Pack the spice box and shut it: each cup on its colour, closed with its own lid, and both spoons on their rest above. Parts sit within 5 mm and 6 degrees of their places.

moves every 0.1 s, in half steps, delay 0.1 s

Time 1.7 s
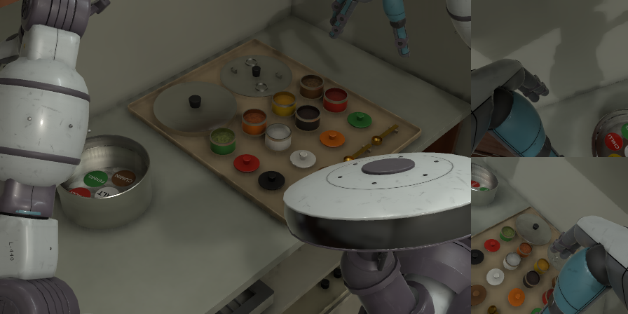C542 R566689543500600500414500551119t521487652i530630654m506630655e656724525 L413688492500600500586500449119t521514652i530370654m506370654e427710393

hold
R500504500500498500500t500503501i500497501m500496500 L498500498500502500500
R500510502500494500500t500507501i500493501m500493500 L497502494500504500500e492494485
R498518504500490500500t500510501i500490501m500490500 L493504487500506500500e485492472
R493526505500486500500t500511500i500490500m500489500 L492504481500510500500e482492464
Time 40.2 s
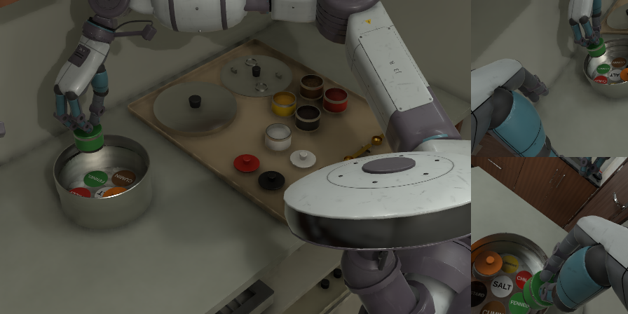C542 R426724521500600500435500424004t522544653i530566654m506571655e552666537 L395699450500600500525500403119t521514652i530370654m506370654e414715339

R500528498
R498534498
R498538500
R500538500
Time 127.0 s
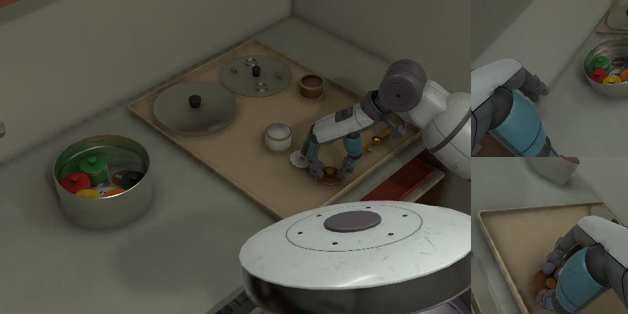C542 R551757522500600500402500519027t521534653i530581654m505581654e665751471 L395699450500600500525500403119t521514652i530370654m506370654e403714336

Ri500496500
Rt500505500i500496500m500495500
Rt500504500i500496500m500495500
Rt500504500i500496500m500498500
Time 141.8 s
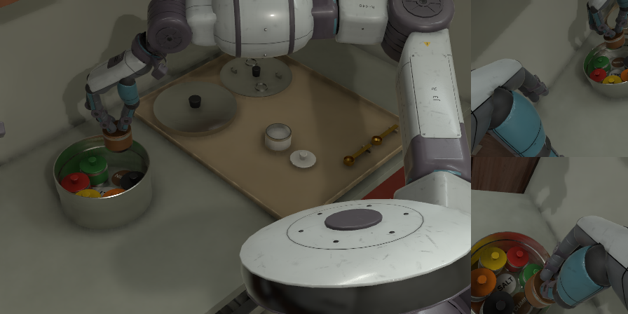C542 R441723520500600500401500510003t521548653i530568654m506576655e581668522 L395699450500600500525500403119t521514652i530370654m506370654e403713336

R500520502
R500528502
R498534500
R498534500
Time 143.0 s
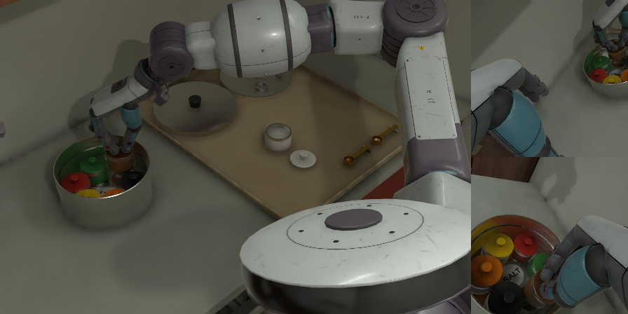C542 R441738521500600500401500510003t521548653i530568654m505575654e580671523 L395699450500600500525500403119t521514652i530370654m506370654e403713336

R500504500
hold
hold
hold
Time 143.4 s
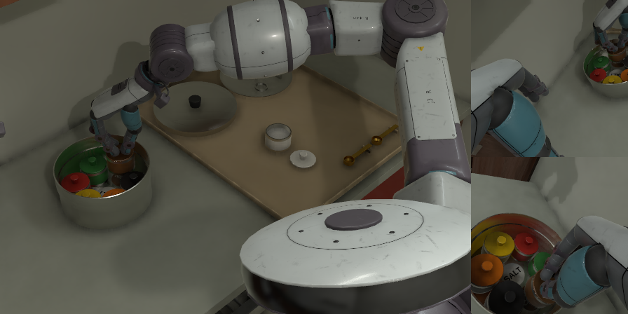C542 R441739521500600500401500510003t522548653i530568654m505575654e580672523 L395699450500600500525500403119t521514652i530370654m506370654e403713336

R500504500
R502508500
R502516500
R500518502
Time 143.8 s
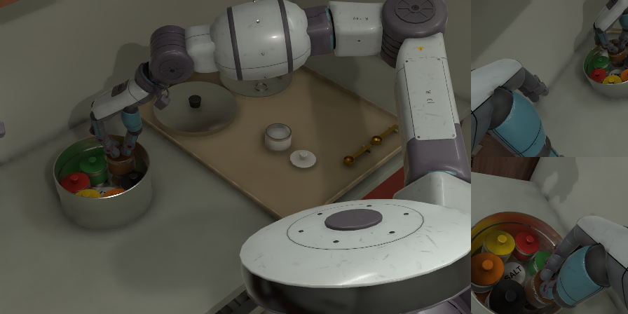C542 R441740521500600500401500510003t522548653i530568654m505575654e580672523 L395699450500600500525500403119t521514652i530370654m506370654e403713336

R500520502e498514504
R500520502
R500518500
R500516500
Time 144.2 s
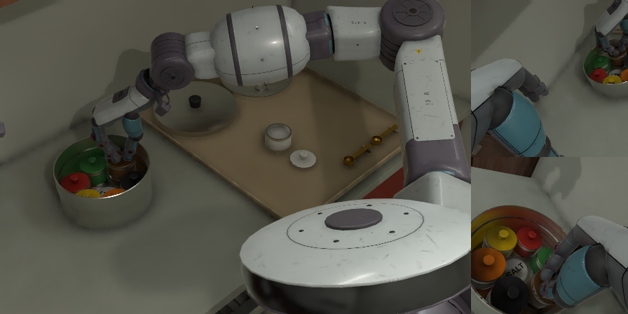C542 R441744521500600500401500510003t522548653i530568654m505575654e580674524 L395699450500600500525500403119t521514652i530370654m506370654e403713336

R500512500
R502510500
R500508500
R500506500
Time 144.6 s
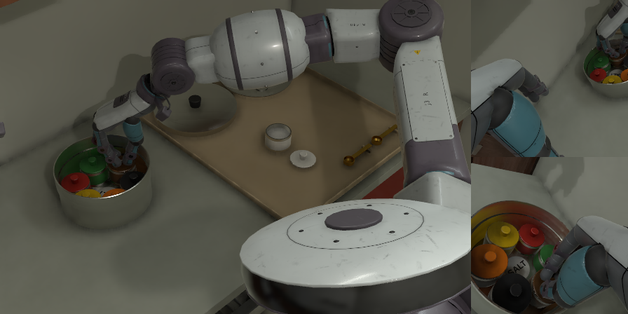C542 R441747521500600500401500510003t522548653i530568654m505575654e580675524 L395699450500600500525500403119t521514652i530370654m506370654e403713336

hold
hold
hold
Rt499505498i500499499m501496498
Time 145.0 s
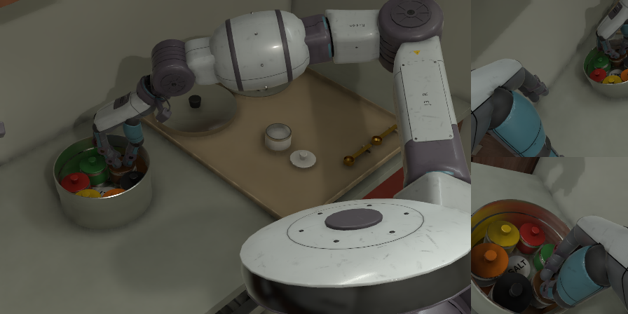C542 R441748521500600500401500510003t522548653i530568654m505575654e580675524 L395699450500600500525500403119t521514652i530370654m506370654e403713336

Rt501500500i500499500m500499500
Rt500499500i500501500m500501500
R500498500
Rt500499500i500502500m500501500
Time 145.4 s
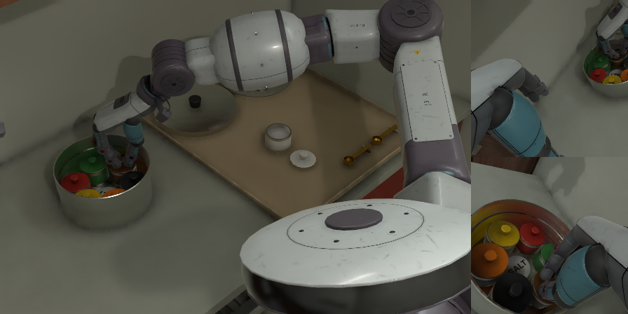C542 R441748521500600500401500510006t522547653i530569654m505577655e580675524 L395699450500600500525500403119t521514652i530370654m506370654e403713336

Ri500502500m500501500
Rt500495499i500506500m500505499
Rt500493500i500508500m501506499
Rt500493500i500507501m501504500
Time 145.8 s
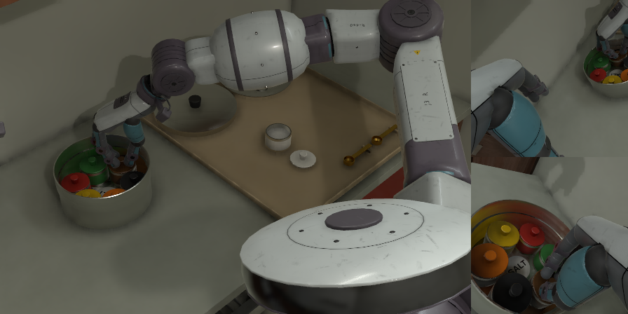C542 R441748521500600500401500510012t522544653i530573654m505580654e580675524 L395699450500600500525500403119t521514652i530370654m506370654e403713336

Rm501500501
Rm500498501
R500498500m500497500
R500496500m500497500
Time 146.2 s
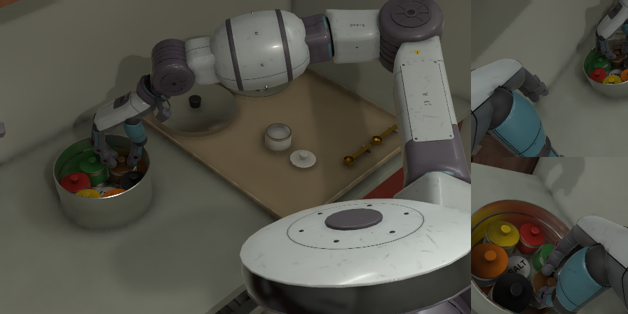C542 R441748521500600500401500510021t522539653i530578655m506581655e580675524 L395699450500600500525500403119t521514652i530370654m506370654e403713336

R500494500
R500494500
R500492502
R500490502
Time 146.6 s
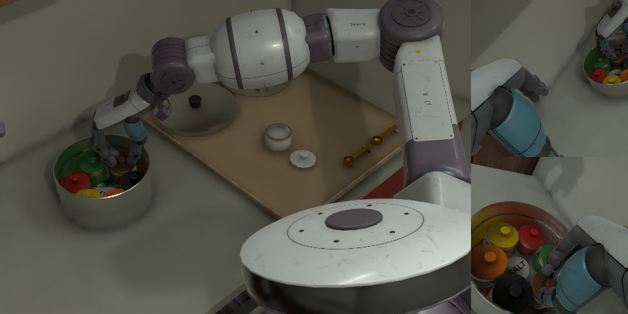C542 R441747521500600500401500510020t522538653i530578655m506579655e580674524 L395699450500600500525500403119t521514652i530370654m506370654e403713336

R500488500
R500486498
R500482498
R500484500
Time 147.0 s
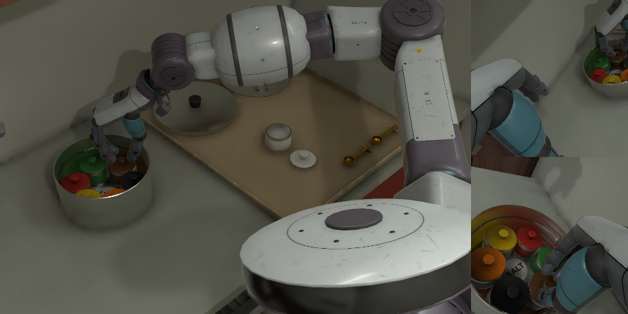C542 R441744521500600500401500510020t522538653i530578655m506579655e580674524 L395699450500600500525500403119t521514652i530370654m506370654e403713336

hold
hold
hold
R500494500t500496501i500503500m500503500
